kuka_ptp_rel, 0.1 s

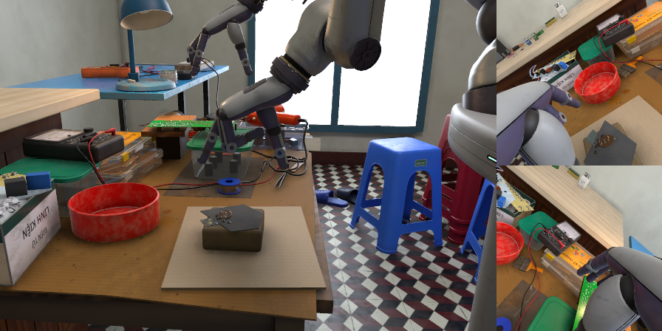R joints 9 30 113 -107 11 88, 600 -294 872, 0 0 -100, 100 0 0, 106, tips 16 -12 136, 28 115 137, 6 116 138, -18 116 134. L joints -15 51 128 -141 43 156, 519 30 751, 5 -7 -100, -99 -10 -4, 77, tips 14 17 134, 29 -120 135, 6 -32 78, -11 -28 70. Camera 452 713 960, 8 -95 -30, -100 -8 0

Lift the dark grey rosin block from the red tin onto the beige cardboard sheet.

END
